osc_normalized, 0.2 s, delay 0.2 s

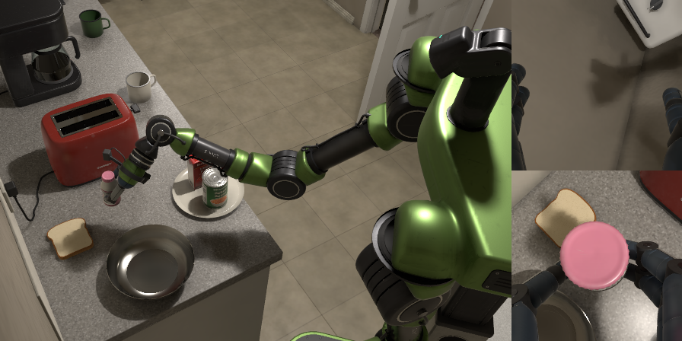R 780 -78 1072, 57 5 -82, 9 -100 0, 33, tips 0 -25 145, 12 26 146, -12 25 146. L 282 428 910, 33 34 -88, -94 6 -33, 126, tips 0 75 145, 12 -74 147, -12 -74 147. Camera 253 737 2216, 11 -65 -75, -97 -24 6

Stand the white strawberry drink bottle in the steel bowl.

[-0.158, 0.129, 0.021, -0.002, -0.002, 0.050, 0.71, 0.000, 0.000, 0.000, 0.000, 0.000, 0.000, 0.000, 0.000, 0.000, 0.000, 0.000, 0.000, 0.000, 0.000, 0.000, -1.00, 0.000, 0.000, 0.000, 0.000, 0.000, 0.000, 0.000, 0.000, 0.000]
